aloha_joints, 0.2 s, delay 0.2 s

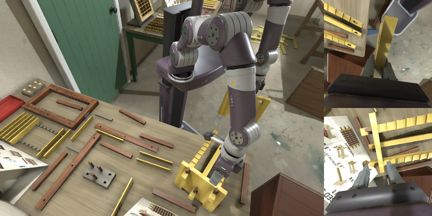R joints 22 33 23 88 -18 31 -19, 469 -394 236, 5 -19 -98, -21 96 -20, 49. L joints -32 17 19 124 15 14 45, 327 9 252, 6 -11 -99, -47 88 -13, 22. Torso joints 834. Base. Camera 498 -694 845, -49 44 -75, 65 76 2
[-0.550, 0.301, 0.330, 2.160, 0.264, 0.248, 0.786, 0.24, 0.388, 0.568, 0.400, 1.532, -0.314, 0.537, -0.340, 0.53, 0.834, 0.000, 0.000, 0.000]

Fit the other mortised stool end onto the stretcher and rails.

[-0.533, 0.320, 0.324, 2.133, 0.264, 0.270, 0.771, 0.00, 0.377, 0.601, 0.390, 1.497, -0.321, 0.556, -0.328, 0.53, 0.834, -0.045, 0.000, -0.010]
